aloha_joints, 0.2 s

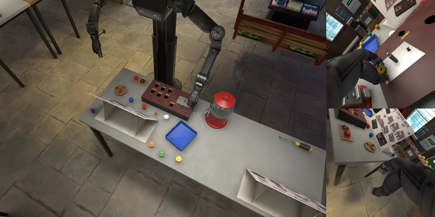R joints -13 63 -12 115 66 -45 -18, 397 -298 952, 0 0 -100, 76 65 0, 50, tips 13 8 104, 20 71 106, 5 71 105, -8 34 56, -18 33 50. L joints 11 73 -47 78 77 -15 -1, 437 506 874, 0 1 -100, -100 4 0, 25, tips 16 -22 104, 20 -59 105, 4 -59 105, -8 -35 48, -18 -34 44. Torso joints 880. Base. Camera 1252 720 2090, -47 -25 -84, -48 88 0
[0.189, 1.270, -0.826, 1.365, 1.353, -0.266, -0.015, 0.31, 0.016, -0.022, 0.104, 0.020, -0.059, 0.105, 0.004, -0.059, 0.105, -0.008, -0.035, 0.048, -0.018, -0.034, 0.044, -0.218, 1.104, -0.201, 2.009, 1.152, -0.782, -0.306, 0.62, 0.013, 0.008, 0.104, 0.020, 0.071, 0.106, 0.005, 0.071, 0.105, -0.008, 0.034, 0.056, -0.018, 0.033, 0.050, 0.880, 0.000, 0.000, 0.000]

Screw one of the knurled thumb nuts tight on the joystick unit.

[-0.024, 1.191, -0.524, 1.465, 0.683, -0.437, 0.744, 0.32, 0.015, -0.021, 0.104, 0.020, -0.059, 0.105, 0.004, -0.060, 0.105, -0.008, -0.034, 0.051, -0.018, -0.033, 0.046, -0.220, 1.104, -0.201, 2.008, 1.151, -0.780, -0.308, 0.62, 0.013, 0.007, 0.105, 0.020, 0.071, 0.106, 0.005, 0.070, 0.105, -0.008, 0.034, 0.056, -0.018, 0.033, 0.050, 0.880, 0.000, 0.000, 0.000]
